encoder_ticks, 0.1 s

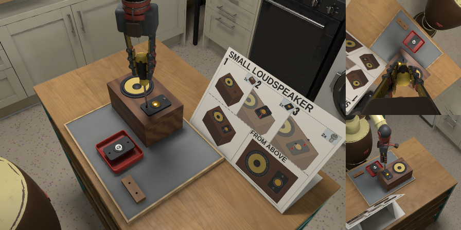R joints 15 2 24 89 0 65 133, 552 -140 297, 0 0 -100, -52 85 0, 30. Torso joints 255. Camera 120 -608 803, 52 43 -74, 64 -77 0
2220,2074,2319,3057,2047,2790,3565,30,255

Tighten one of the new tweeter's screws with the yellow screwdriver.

2222,2073,2314,3052,2047,2800,3450,21,255
